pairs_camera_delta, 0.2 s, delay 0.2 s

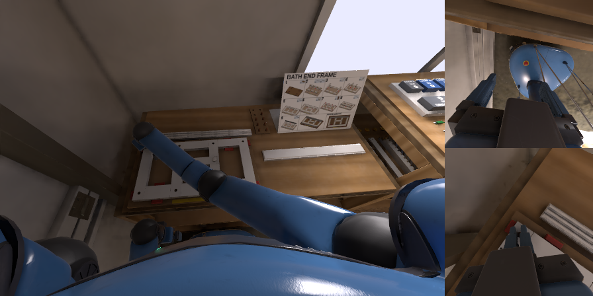R -369 -16 769, -40 18 90, 65 -63 42, 10. L -230 376 661, 0 56 83, 100 -6 4, 94. Base. Head -4 56. Camera 1502, 0 -56 -83

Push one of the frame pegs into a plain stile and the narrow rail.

R: position x=+0 y=+5 z=+7 rotation rx=-0.4 ry=-0.1 rz=-0.4 grip=+13 | L: position x=-1 y=+0 z=+0 rotation rx=-0.1 ry=+0.0 rz=+0.0 | base forward=+0 left=+0 turn_left=+0.0
